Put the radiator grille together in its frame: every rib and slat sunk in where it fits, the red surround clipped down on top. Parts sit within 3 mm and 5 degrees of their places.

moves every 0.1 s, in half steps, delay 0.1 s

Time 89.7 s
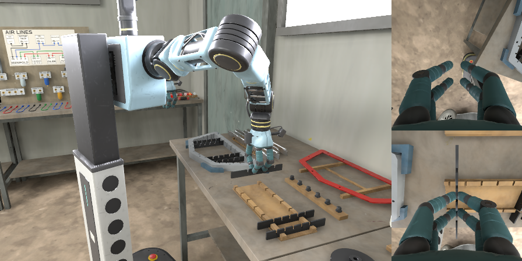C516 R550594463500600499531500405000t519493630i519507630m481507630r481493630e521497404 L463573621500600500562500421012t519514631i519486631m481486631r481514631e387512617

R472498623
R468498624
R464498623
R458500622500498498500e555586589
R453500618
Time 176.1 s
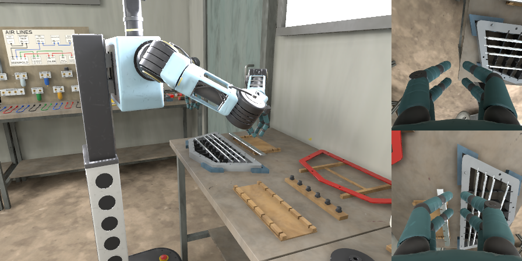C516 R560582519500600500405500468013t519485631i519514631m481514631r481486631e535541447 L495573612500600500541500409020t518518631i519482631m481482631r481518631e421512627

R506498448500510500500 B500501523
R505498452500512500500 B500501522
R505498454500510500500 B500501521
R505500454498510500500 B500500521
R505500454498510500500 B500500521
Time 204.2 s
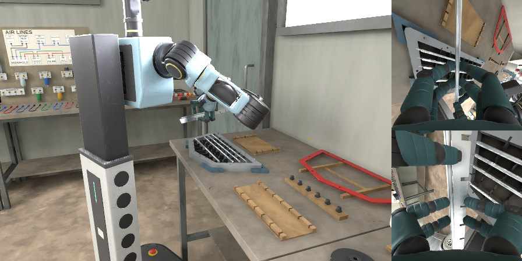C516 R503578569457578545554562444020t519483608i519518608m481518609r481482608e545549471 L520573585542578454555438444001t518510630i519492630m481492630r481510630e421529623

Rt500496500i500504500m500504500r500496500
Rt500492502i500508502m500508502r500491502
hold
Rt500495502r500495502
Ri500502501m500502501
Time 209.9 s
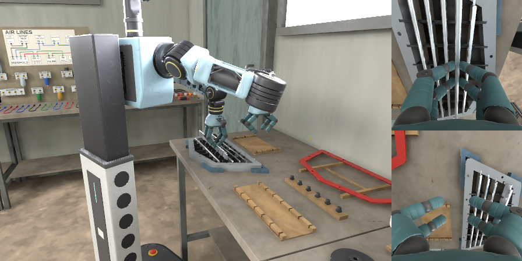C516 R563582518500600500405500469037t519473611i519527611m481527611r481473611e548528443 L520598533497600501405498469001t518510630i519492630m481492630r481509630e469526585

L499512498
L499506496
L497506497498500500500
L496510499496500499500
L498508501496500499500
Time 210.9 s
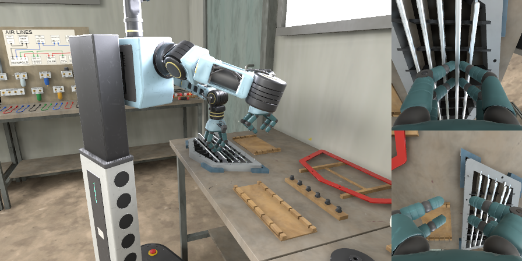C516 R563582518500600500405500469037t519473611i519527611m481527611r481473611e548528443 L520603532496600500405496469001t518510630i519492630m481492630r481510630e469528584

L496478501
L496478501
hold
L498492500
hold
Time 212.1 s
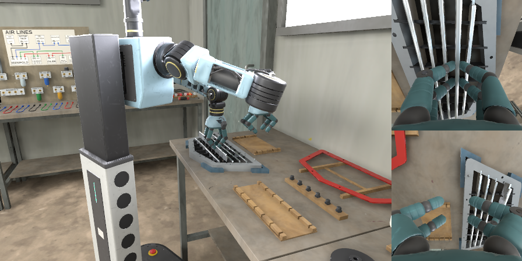C516 R563582518500600500405500469037t519473611i519527611m481527611r481473611e548528443 L520599533496600501405497469001t518510630i519492630m481492630r481510630e469526585

L497508497
L497506495
L497508497498500500500
L498512500496500499500
L498508501496500499500
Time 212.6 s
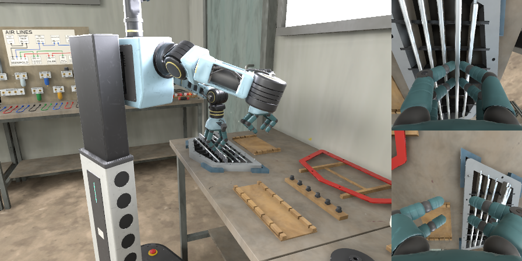C516 R563582518500600500405500469037t519473611i519527611m481527611r481473611e548528443 L520601532497600501405497469001t518510630i519492630m481492630r481510630e469527584

hold
hold
hold
L496508501
L496516501
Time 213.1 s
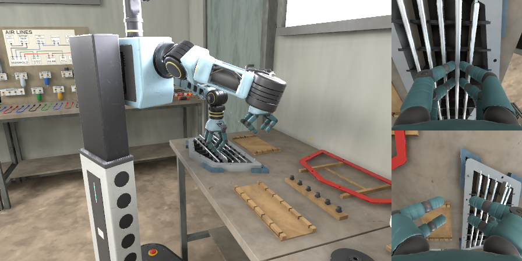C516 R563582518500600500405500469037t519473611i519527611m481527611r481473611e548528443 L520602532497600500405497469001t518510630i519492630m481492630r481510630e469528584

L496520501
L498520501
hold
L498508501
hold
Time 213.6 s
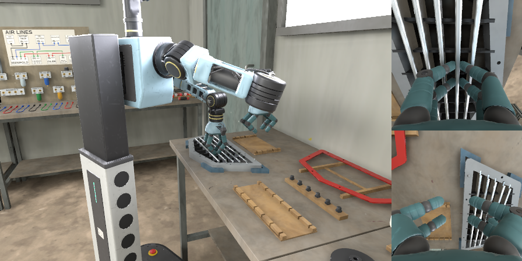C516 R563582518500600500405500469037t519473611i519527611m481527611r481473611e548528443 L520605532498600499405497469001t518510630i519493630m481492630r481510630e468529584

hold
Lt500490496i500516492m500515492r500485493
Lt500499500i500499500m500499500r500499500
Lt500502500i500498500m500498500r500502500
Lt500504500i500496500m500496500r500504500
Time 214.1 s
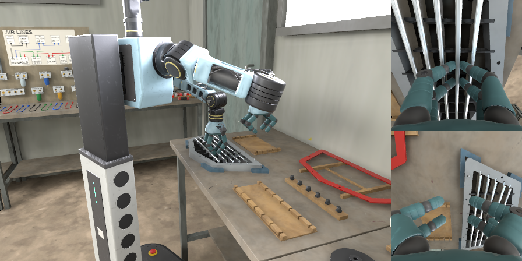C516 R563582518500600500405500469037t519473611i519527611m481527611r481473611e548528443 L520605532498600499405498469002t518510630i519492630m481492630r481510631e468529584

Lt500507500i500491500m500492500r500507500
Lt500509501i500489501m500489501r500509501
Lt500510502i500487503m500487503r500510502
Lt500512503i500485504m500485504r500511503
Lt500513503i500483504m500483504r500512502
L496506501t500514504i500481505m500482505r500513503
L496504501t500515504i500480505m500480505r500514503
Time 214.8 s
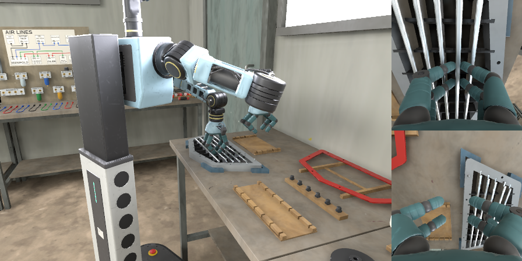C516 R563582518500600500405500469037t519473611i519527611m481527611r481473611e548528443 L520605532497600499405497469006t518513629i519491628m481490628r481512629e468529583

L498500501t500517504i500478505m500479505r500515504
L498496501t500517504i500477505m500478505r500515504
L498492501t500518504i500476505m500477505r500516504
L497476503500498500500t500518504i500476505m500477505
L501454506500492500500i500477504m500477504r500515503
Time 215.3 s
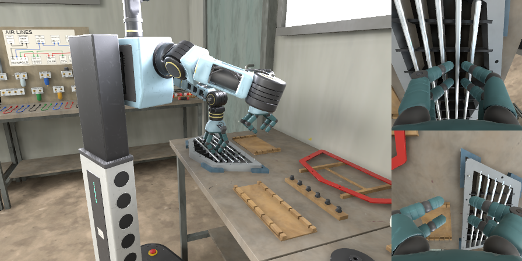C516 R563582518500600500405500469037t519473611i519527611m481527611r481473611e548528443 L520603532497600499405497469014t518516630i519486629m481486630r481516630e469528584

L510444519500474500500t500513502i500481503
L525440535500446500500t500492498i500504499m500504499r500495499
L533448549500424498500t500487498i500514498m500514498r500490498
L540458557502412499500t500488498i500515498m500515498r500490498
L541464559502408499500i500510498r500494499
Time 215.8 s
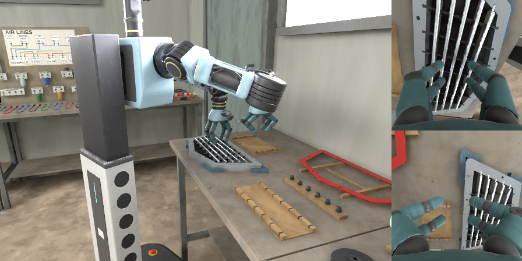C516 R563582518500600500405500469037t519473611i519527611m481527611r481473611e548528443 L524592538498600498418497443036t518524632i519472633m481472633r481524632e468523588

L541468559502406499500i500505499m500505499
L542468557502406499500
L544468558502408499500
L540468557502412499500i500501500
L537472552502418499500
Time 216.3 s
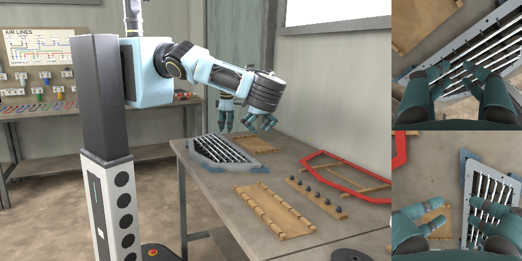C516 R563582518500600500405500469037t519473611i519527611m481527611r481473611e548528443 L533585550499600499471498404021t519518631i519481631m481481631r481519631e468520589

L530476544502430499500
L523482534502446499500
L513486522502466499500
L504494509502484499500
hold
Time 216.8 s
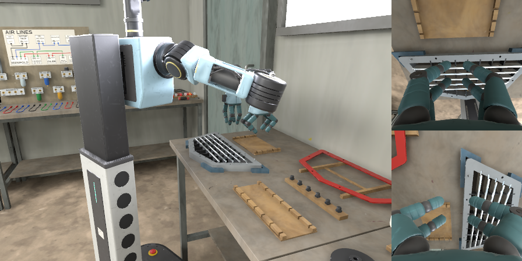C516 R563582518500600500405500469037t519473611i519527611m481527611r481473611e548528443 L542580561499600500529500404020t519518631i519482631m481482631r481518631e470517587

hold
hold
Rt500498503i500502503m500502503r500498503
Rt500490511i500511511m500511511r500490511
Rt500477518i500524519m500524519r500476519
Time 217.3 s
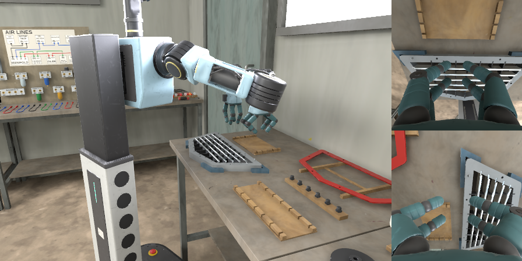C516 R563582518500600500405500469040t519471613i519528613m481528613r481472613e548528443 L542580561500600500531500405020t519518631i519482631m481482631r481518631e470517587

Rt500469516i500533517m500533517r500467517
Rt500475508i500527509m500527509r500472509
Rt500487502
Rt500493500i500508500m500508500r500492500
hold
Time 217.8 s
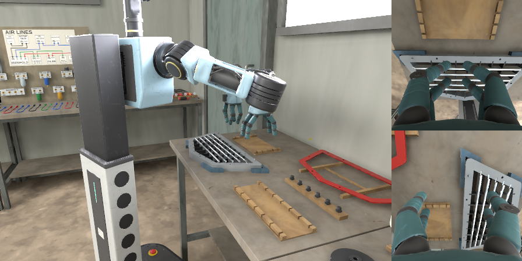C516 R563582518500600500405500469110t519437631i519563631m481563631r481436631e548528443 L542580561500600500531500405020t519518631i519482631m481482631r481518631e470517587

hold
R497498505 L495498503 B500500499
R495498513 L493498513500498500500 B499499495
R494498525500496500500 L488498524500496500500 B497497491
R493498537500494500500 L484498533500494500500 B496496487
R493498546500492498500 L482498541500492500500 B495495483
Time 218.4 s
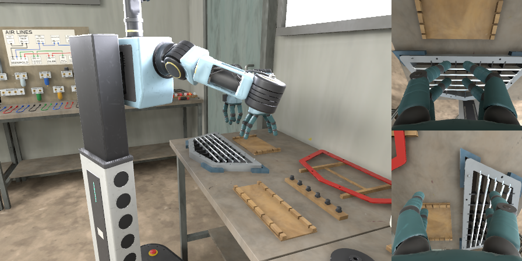C516 R563582518499600500405499469112t519434631i519566631m481566631r481434631e548530443 L542580561500600500530500405020t519518631i519482631m481482631r481518631e470517588

R493498554500492498500 L481498547500490500500 B495495481
R493498556500490498500 L478498550500490500500 B495495481
R493498556500492500500 L478498548500492500500e479508534 B495495482
R493498548500492500500 L481500543500492500500 B496496485
R493498537 L486500532 B497497488
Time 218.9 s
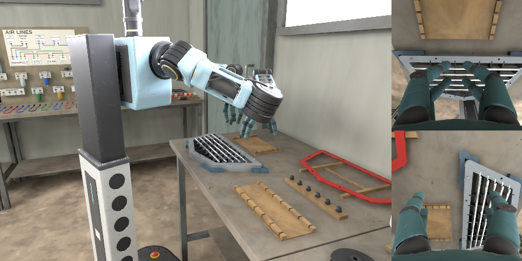C516 R563582517500600500405500469112t519434631i519566631m481566631r481434631e546536443 L542579560500600500530500405020t519518631i519482631m481482631r481518631e471517590

R494498523500496498500 L489500522500496500500 B498498493
R497498512
hold
hold
hold
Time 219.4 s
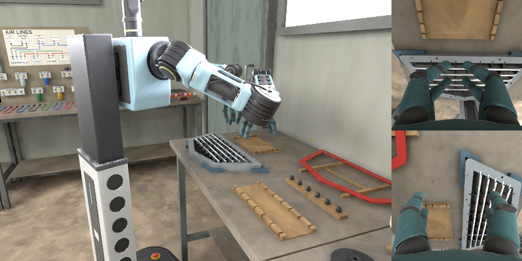C516 R563582518500600500405500469112t519434631i519566631m481566631r481434631e545538444 L542579561500600500531500405020t519518631i519482631m481482631r481518631e471518592

L498498500
hold
hold
R512502484500498500500t500502500i500497500m500497500r500503500
R529506464500496500500t500512500i500488500m500488500r500512500
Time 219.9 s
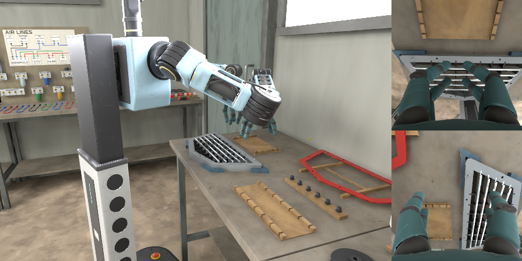C516 R563582518500600500405500469112t519434631i519566631m481566631r481434631e545538444 L542579561500600500531500405020t519518631i519482631m481482631r481518631e471518591

R549510440500492500500
R563512425500490500500t500510499i500489499m500489499r500511499
R570514414500488500500t500510499i500490499m500489499r500510499
R574514413500488498500t500511500i500489500m500489500r500511500
R575514411499488498500t500512500i500488500m500488500r500512500
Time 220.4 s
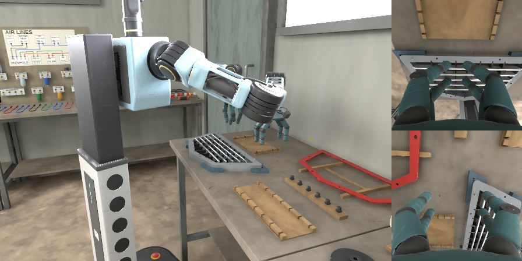C516 R573584507499600500407499464090t519447631i519553631m481553631r481447631e544533435 L542579561500600500531500405020t519518631i519482631m481482631r481518631e471518591

R575514411499490498500t500512500i500488500m500488500r500512500
R573514411499490498500t500512500i500488500m500488500r500512500
R575514411500490498500t500512500i500488500m500488500r500512500
R575514411500488498500t500507500i500488500m500488500r500512500
R575514411500488498500t500505500i500495500m500495500r500505500
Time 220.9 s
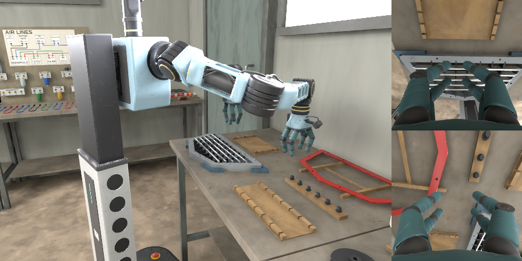C516 R593588484500600500411500455050t519468631i519534631m481534631r481466631e542528427 L542579561500600500531500405020t519518631i519482631m481482631r481518631e471518592

R572514413499488498500t500504500i500495500m500495500r500505500
R572516414499490498500t500506499i500493499m500493499r500507499
R566522421499490498500t500501500i500499500m500499500r500501500
R555528433499492498500i500499500m500499500r500501500
R535532457499494498500i500501500m500501500r500499500
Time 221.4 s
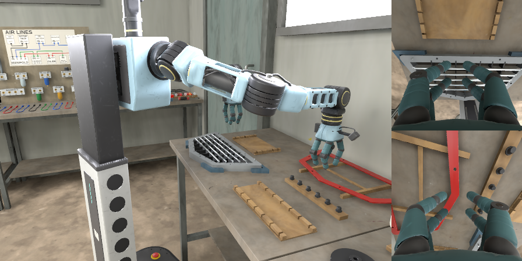C516 R610593465499600501415500447033t519475631i519525631m481525631r481475631e543528429 L542579561500600500531500405020t519518631i519482631m481482631r481518631e471518592

R515534479
R503524495
hold
hold
hold
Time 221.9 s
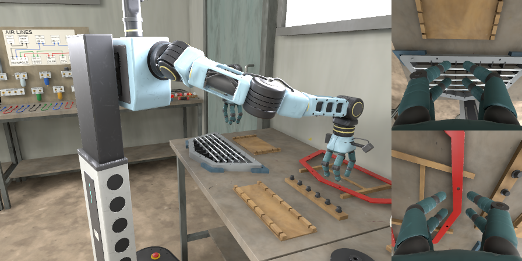C516 R615599459500600501417500445036t519474631i519526631m481526631r481474631e544530432 L542579561500600500531500405020t519518631i519482631m481482631r481518631e471518592

hold
R493520502
R491542504500502500500
R491552504
R495544503
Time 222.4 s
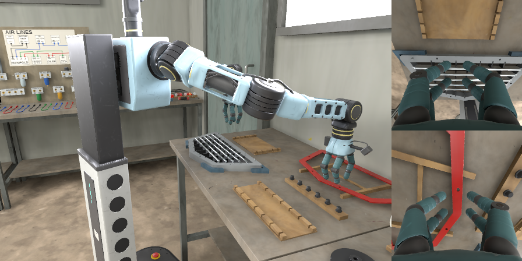C516 R615603459500600500416500445036t519474631i519526631m481526631r481474631e544531433 L542579561500600500531500405020t519518631i519482631m481482631r481518631e471518592

R496528501
hold
hold
hold
hold
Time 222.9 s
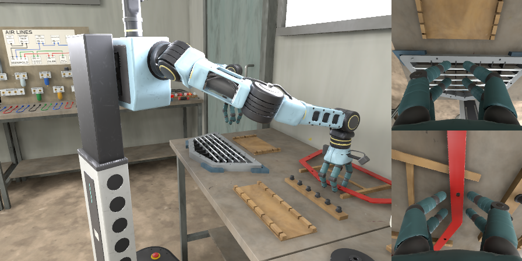C516 R615609459500600500416500445036t519474631i519526631m481526631r481474631e544534435 L542579561500600500531500405020t519518631i519482631m481482631r481518631e471518592

hold
Rt500505500i500495500m500495500r500505500
hold
Rt500505500r500505500
Rt500505500i500495500m500495500r500505500
Rt500505500i500495500r500505500
Rt500505500m500496500r500505500
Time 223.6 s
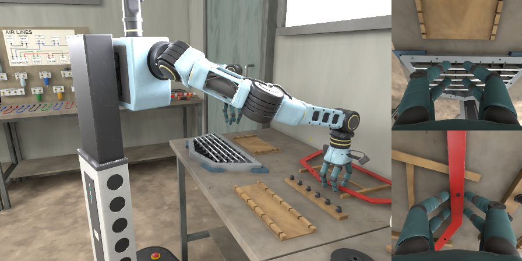C516 R615609459500600500416500445025t519480631i519521631m481520631r481480631e544534435 L542579561500600500531500405020t519518631i519482631m481482631r481518631e471518592

Rt500501500i500501500m500501500r500505500
Rt500505498i500493498m500493498r500507498
Rt500513495i500479492m500480492r500519492
Rt500520490i500468484m500468484r500529484
R496494501t500521489i500467482m500468482r500531482
R496486501t500520490r500530483
R496478499
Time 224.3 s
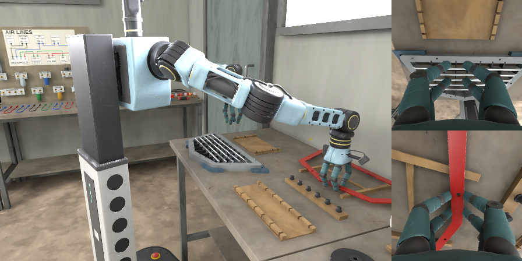C516 R615609459500600500416500445016t519485630i519517631m481517631r481484631e544534435 L542579561500600500531500405020t519518631i519482631m481482631r481518631e471518592

R496472499m500469483
R498468501
R498466501
R498470501
hold
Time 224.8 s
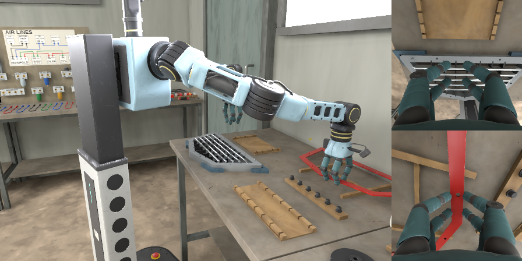C516 R615603459500600500416500445016t519484630i519517631m481517630r481484631e544532433 L542579561500600500531500405020t519518631i519482631m481482631r481518631e471518592

hold
hold
hold
R493478502
R486462505500500498500
R467460517
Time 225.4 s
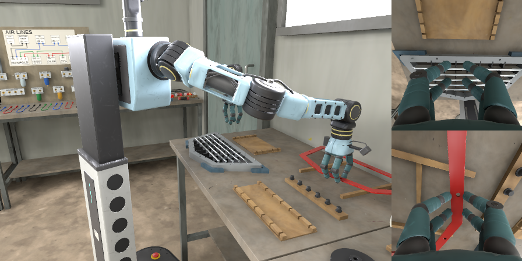C516 R615602459500600500416500445016t519484630i519517631m481517630r481484631e544531432 L542580561500600500531500405020t519518631i519482631m481482631r481518631e471518592

R444472530
R426486542
R416492548502500499500
R412496549
R412498549
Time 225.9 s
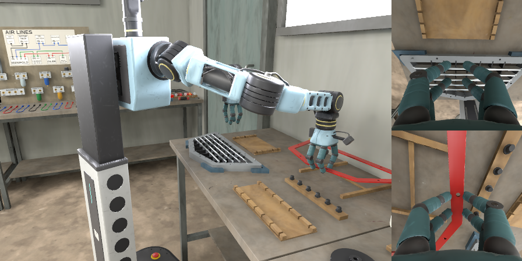C516 R603596466501600499416501445016t519484630i519517631m481517630r481484631e540525423 L542579561500600500531500405020t519518631i519482631m481482631r481518631e471518592

R412498549
R414498551
R414498551
R414498549504500501500
R414500549
